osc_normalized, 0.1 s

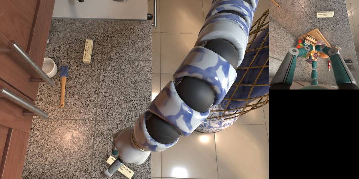R 649 554 341, 42 21 -88, -41 91 2, 38, tips 0 -12 147, 10 6 147, -50 30 147. Camera 602 582 967, 1 -34 -94, -100 -3 0

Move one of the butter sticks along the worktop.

[0.002, 0.000, -0.013, 0.000, 0.000, 0.000, 0.46, 0.000, 0.000, 0.000, 0.000, 0.000, 0.000, 0.000, 0.000, 0.000]
